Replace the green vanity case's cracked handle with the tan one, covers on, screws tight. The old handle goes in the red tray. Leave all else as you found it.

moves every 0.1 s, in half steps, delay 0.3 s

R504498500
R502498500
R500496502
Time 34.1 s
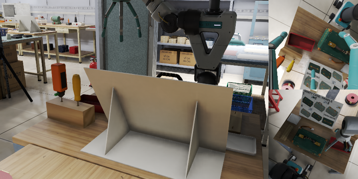C518 R487531525499600501588501452175t500404700i583548700m417548700e483456614

R494494506498500500500
R488490510496502500500
R480488515494502498500e495516528
R473486519494502498500
R467486523494502498500
R461484527492502496500e493530544
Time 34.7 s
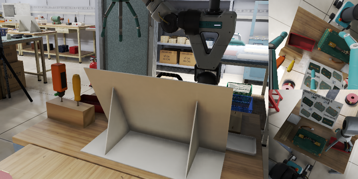C518 R486530526499600500587501451175t500404700i583548700m417548700e483458617

R455484533490502496500e493536550
R451484539488500494500e490544556
R447486540486500494500e490550558
R445490542486500492500e488556558
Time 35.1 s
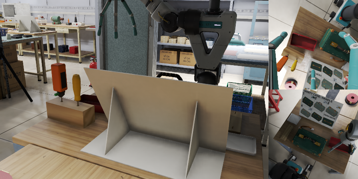C518 R480529529501600496587497450175t500404700i583548700m417548700e482461623

R445496544486498492500e486562558
R445500546484496490500e484568556
R447506546484494490500
R449512543482492489500
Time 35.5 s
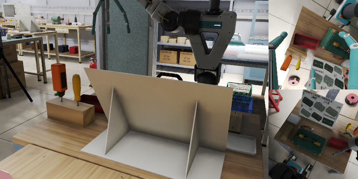C518 R472527535505599488586489451175t500404700i583548700m417548700e481469632

R451520539482490487500
R455526531482486487500
R459532525482482487500e473594519
R466536515482480487500e472596509
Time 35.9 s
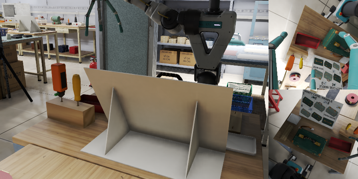C518 R463528542512597479587479455175t500404700i583548700m417548700e478482641

R472540505482476487500e468600499
R478542495482472487500e466596487
R482542483480468489500e465592475
R489540472482466491500e463586463
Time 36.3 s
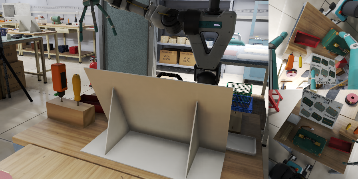C518 R457533545522593470589469466175t500404700i583548700m417548700e474496644

R495538460482464493500e461578451
R501532450484460494500e462568439
R506528442484458498500
R510520436486456500500e462548423
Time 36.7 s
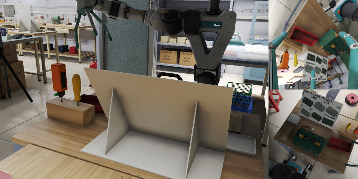C518 R454538544531589466590461482175t500404700i583548700m417548700e470507641

R514512432486456504500e464536419
R516506430488454506500e468520417
R516502430490454512500e472506415
R514496430490452516500e476492417
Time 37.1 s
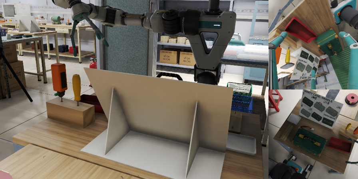C518 R454543536541585466591458506175t500404700i583548700m417548700e464517631

R510492434491452522500e480482419
R506490440493452526500e484474422
R502488446495454530500e488466428
R495486452497454532500e492460432
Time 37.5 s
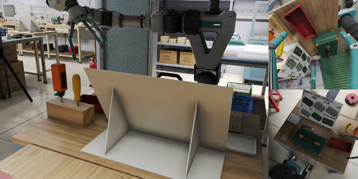C518 R456545525546584472588463531175t500404700i583548700m417548700e459519617

R491484458499456534500e496452440
R485480464501456536500e500452444
R483476469501460536500
R479472475503462536500
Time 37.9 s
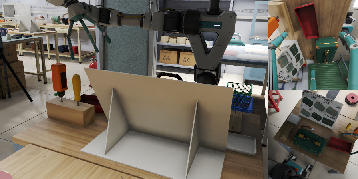C518 R455544517539590480581477554175t500404700i583548700m417548700e457514605

R479470481503466534500
R476468485505468532500
R478468489505472528500
R478468491507476526500e513440480
